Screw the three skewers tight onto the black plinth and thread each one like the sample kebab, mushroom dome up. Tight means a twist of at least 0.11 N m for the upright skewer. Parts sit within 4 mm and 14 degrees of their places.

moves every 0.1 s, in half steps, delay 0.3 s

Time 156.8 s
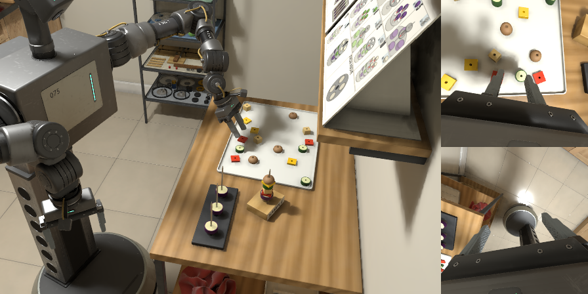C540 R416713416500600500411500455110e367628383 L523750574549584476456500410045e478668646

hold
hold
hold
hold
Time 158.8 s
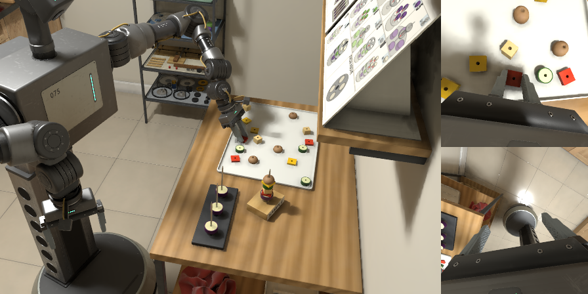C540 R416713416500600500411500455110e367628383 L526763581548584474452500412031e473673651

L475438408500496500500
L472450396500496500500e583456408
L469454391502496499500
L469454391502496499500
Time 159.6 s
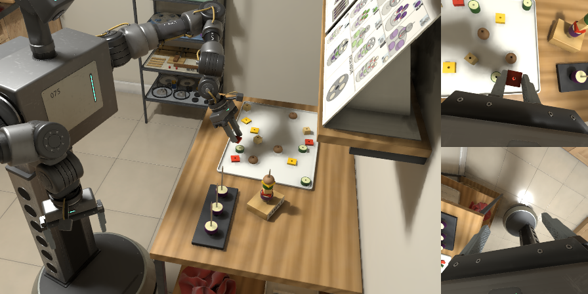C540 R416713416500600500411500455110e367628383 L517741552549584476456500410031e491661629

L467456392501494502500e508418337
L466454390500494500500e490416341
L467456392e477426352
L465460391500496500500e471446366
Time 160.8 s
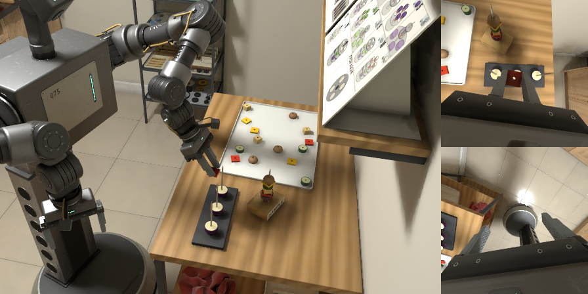C540 R416713415500600500411500455110e367628383 L497723486551584481465500406031e488629544

L482500442
L489500463
L496502482
L499504494
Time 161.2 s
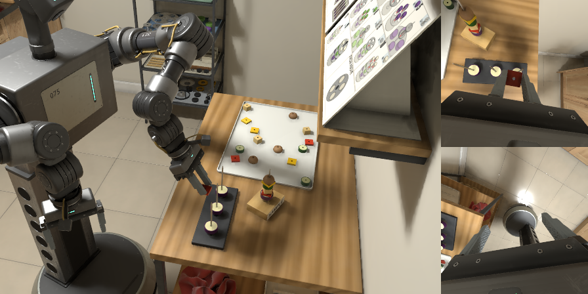C540 R416713415500600500411500455110e367628383 L492723468551584483467501406031e479632528

L500506500500498500500
L501504502
L500502500
hold
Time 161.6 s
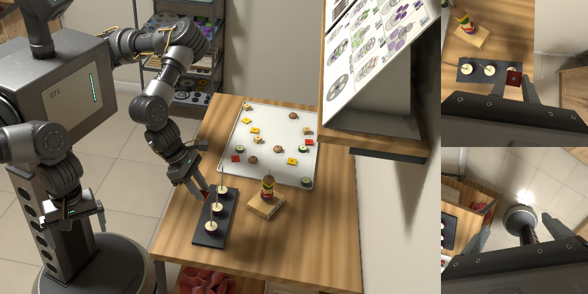C540 R416713416500600500411500455110e367628383 L491724465551584482467500406031e476634523

hold
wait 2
L510500498
L520502495
L528502494
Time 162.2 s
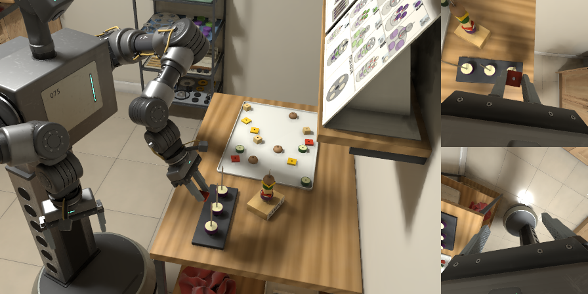C540 R416713416500600500411500455110e367628383 L491724465552584483468500405031e476634523

L527504492
L523504494
L515506495
L507506497
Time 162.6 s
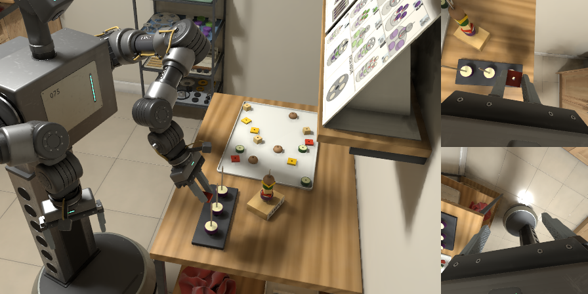C540 R416713416500600500411500455110e367628383 L494725464552584483468501405031e477635524

L504508498
L502512499e498502496
L501518502
L500530500
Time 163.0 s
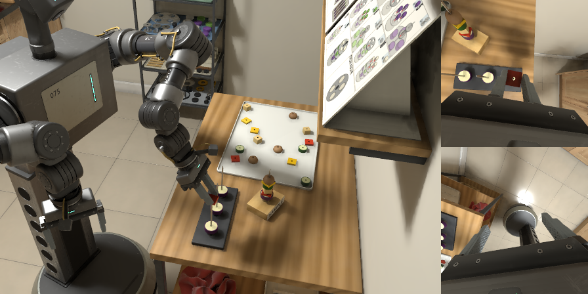C540 R416713416500600500411500455110e367628383 L498726463551584483468500405031e478637524

L500546500
L500568500
L500584500
L500588500
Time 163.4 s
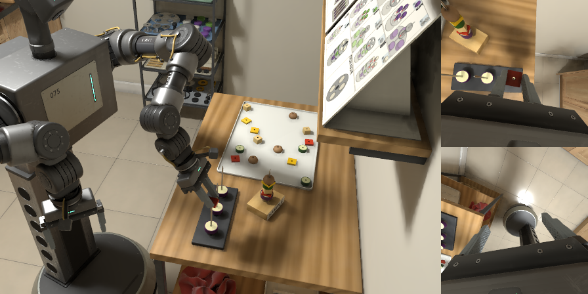C540 R416713416500600500411500455110e367628383 L498729463552584483468500405031e478639523

L501580502
L500558500e510554498
L498538501e511542504
L500518500e509528505
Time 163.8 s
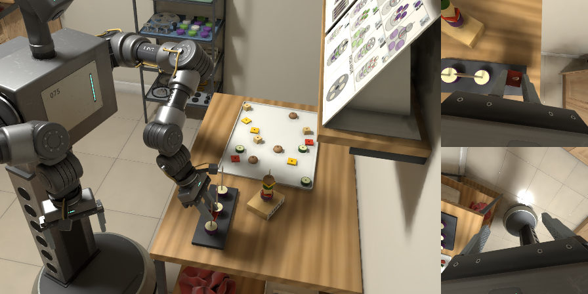C540 R416713416500600500411500455110e367628383 L498744462552584483468501405031e480650519

L501508502e503510503
hold
hold
L500500500500500500500
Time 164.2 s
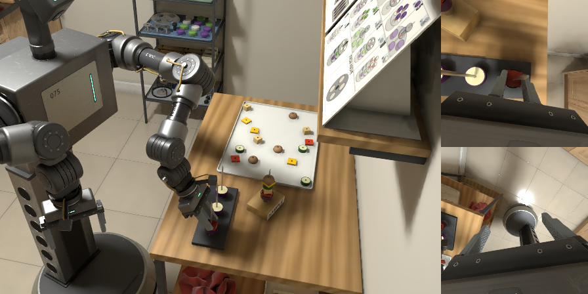C540 R416713416500600500411500455110e367628383 L498753462551584483468500405031e481659519

L500500500500500500514
L500500500500500500513
hold
hold
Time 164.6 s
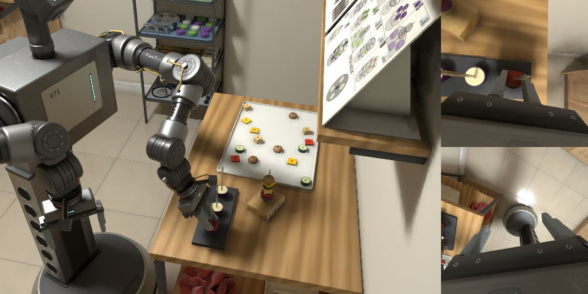C540 R416713416500600500411500455110e367628383 L498753463552584483468500405031e481659519

L493490503
L479472507
L464454517500502500500
L452446529500504500500
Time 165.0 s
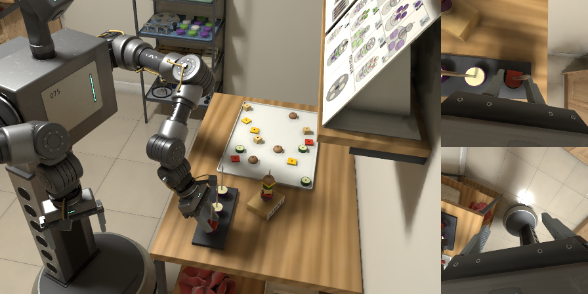C540 R416713416500600500411500455110e367628383 L498753463552584483468500405044e481659519

L456458553500512500500
L474480581500524500500
L488500603500534500504
L497510616501538502500e563490607
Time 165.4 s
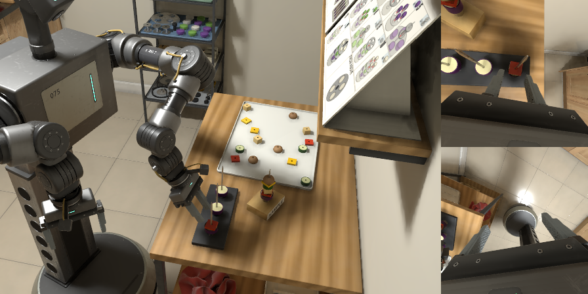C540 R416713416500600500411500455110e367628383 L490745466551584481466500406044e481653520

L506510616501540502500e567500630
L516508614500542500500e568512660
L528508613500542500497
L542508609500542500500
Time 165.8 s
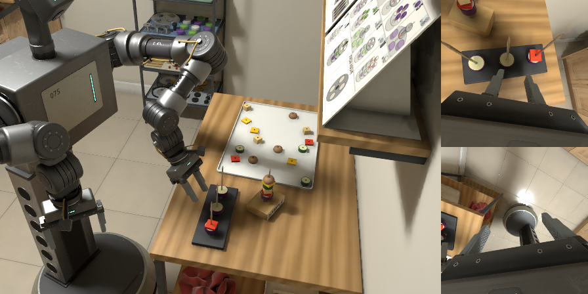C540 R416713416500600500411500455110e367628383 L488744486546584470446500416048e490648535

L552508606501542502500
L554510603500542500500
L554508603500542500500
L552506602500542500500e445538691
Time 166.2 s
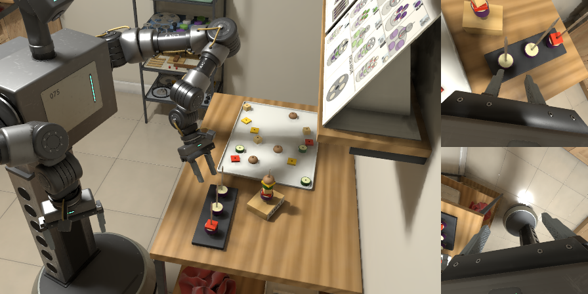C540 R416713415500600500411500455110e367628383 L494746507536584459424500435045e503653572

L553506604500544500500e435520660
L552508602498544501500e436516624
L553512601498542501500e443512599
L551516595500538500500
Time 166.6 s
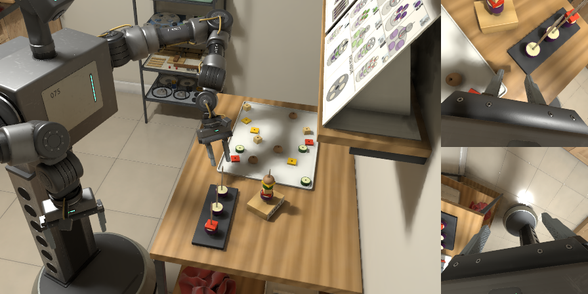C540 R416713416500600500411500455110e367628383 L505747528523584451409500458045e498663615

L540526576500530500500
L521536545500520500500
L508530518
hold
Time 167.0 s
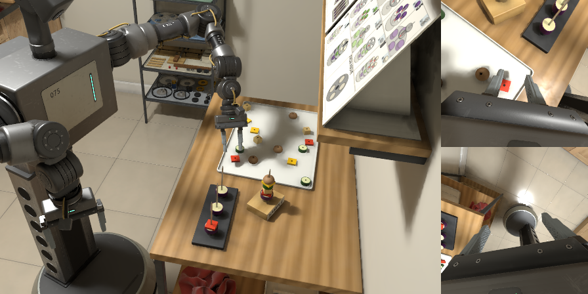C540 R416713416500600500411500455110e367628383 L515750547508584446401500484045e487666636

L500504500502500499500
hold
hold
L500522500
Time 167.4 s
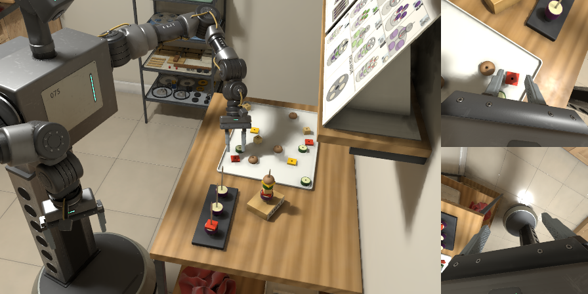C540 R416713416500600500411500455110e367628383 L517755551505584445400500490045e485668638

L502542499
L503548501
L503536501500500500460
L501520502500500500460
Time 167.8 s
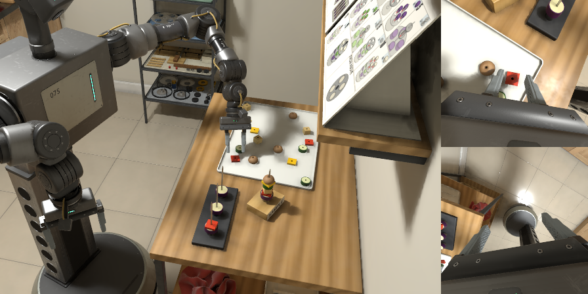C540 R416713416500600500411500455110e367628383 L517757551505584446400500491045e486668637

L498506501500500500460
L498500501500500500469
L499496498
L501478497
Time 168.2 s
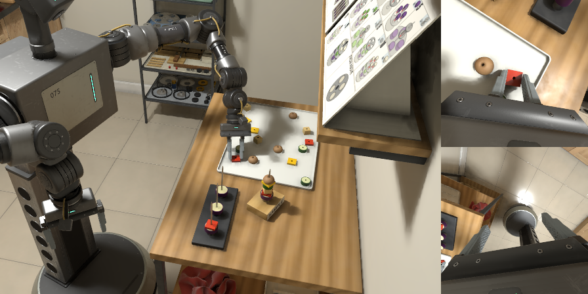C540 R416713416500600500411500455110e367628383 L517763551505584446400500491031e487672635

L498454492499496498500
L493432475499486498500
L484420452500476500500e506466489
L479422430501464502500e521462468
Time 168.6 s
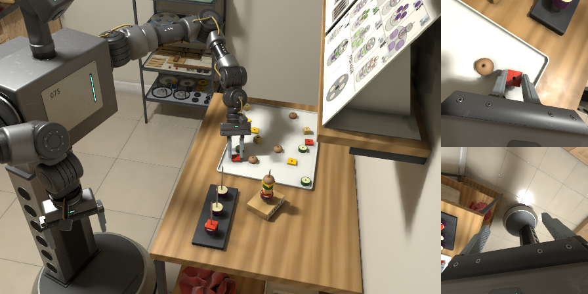C540 R416713416500600500411500455110e367628383 L517761551505584446400500491031e487671635

L475430419500458500500e533462447
L473436413500456500500e542458425
L475434412500454500500e548442403
L474438415500454500500e546430377
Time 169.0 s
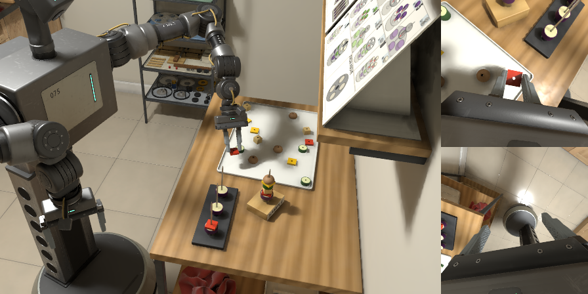C540 R416713416500600500411500455110e367628383 L514746541515584448404500472031e488665634

L473436413500454500500
L470436412500452500500
L470442412500452500500
L469456409500448500500
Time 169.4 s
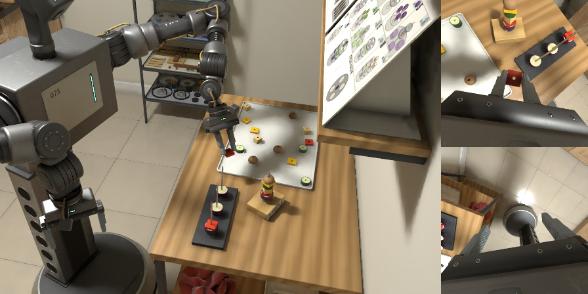C540 R416713416500600500411500455110e367628383 L509734524531584455417500444031e496655616

L467474405501446502500e468424288
L466490403500446500500
L467498405502446499500e433458304
L468502418500452500500e427468338
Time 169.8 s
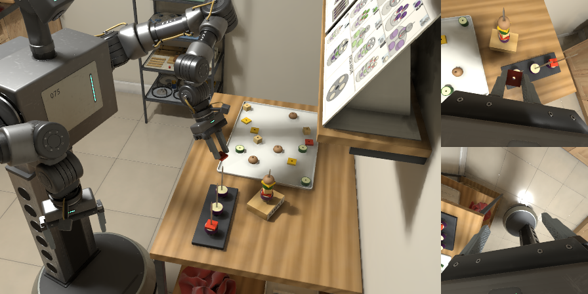C540 R416713416500600500411500455110e367628383 L503724507543584467439500420031e499638582

L474500435500462500500e433478379
L482500456500474500500e453492423
L489500472500482500500e466494450
L496504486e477490473
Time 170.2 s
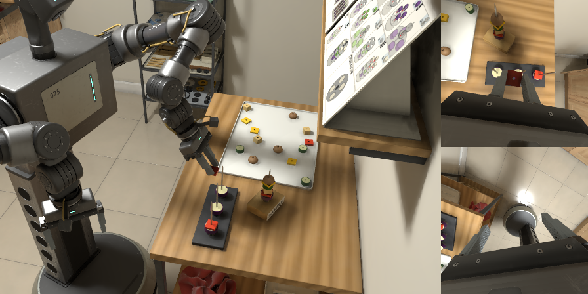C540 R416714415500600500411500455110e367628383 L497723489552584484470500405031e487628544

L498506496e485490487
L500506500e494494496
L500504500
hold
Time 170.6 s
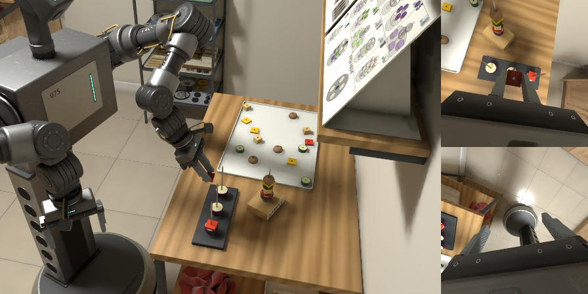C540 R416713416500600500411500455110e367628383 L495724484554584490480500402031e479627532

hold
hold
L508500498
L519502498
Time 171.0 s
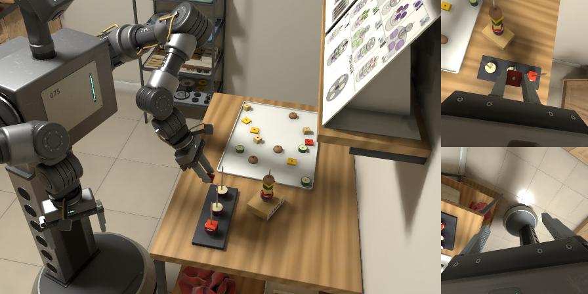C540 R416713416500600500411500455110e367628383 L495724484553584489480500402031e478626531

L527502496
L529504495
L522504496
L516506497
L508506498
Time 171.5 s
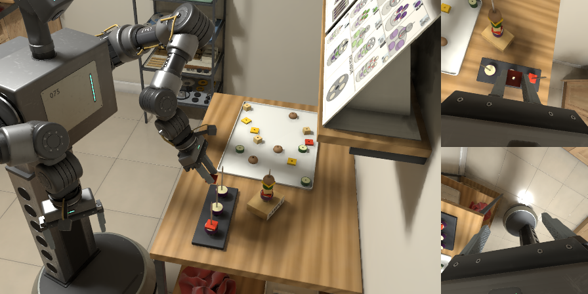C540 R416713416500600500411500455110e367628383 L498725483553584490480501402031e479627532

L504508498
L500512500
L500518500
L500532500
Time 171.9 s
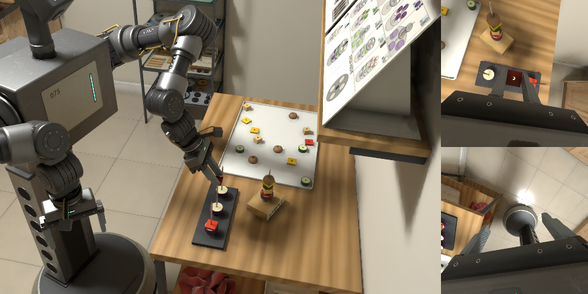C540 R416713416500600500411500455110e367628383 L501726482553584489480500402031e481629533

L500546500
L500568500
L500582500e511562475
L500588500e511568477
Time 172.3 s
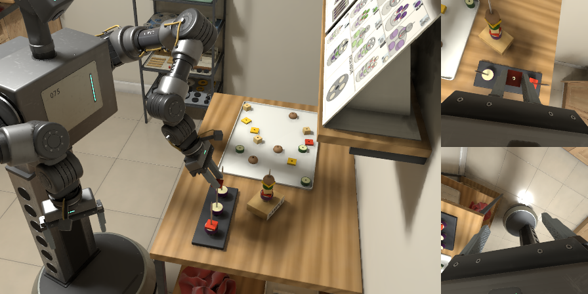C540 R416713416500600500411500455110e367628383 L501729482553584489480500402031e482631532

L498580501e520578491
L498560501e519566498
L499540503
hold
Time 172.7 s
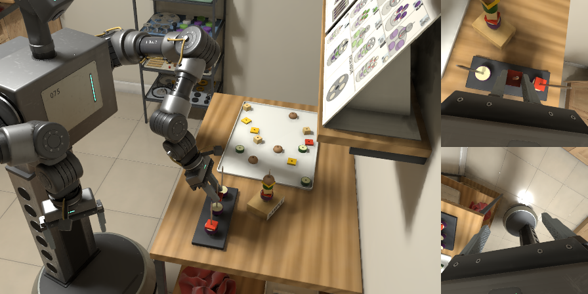C540 R416713416500600500411500455110e367628383 L502744482553584490480501402031e484643528

L498506501
hold
hold
hold
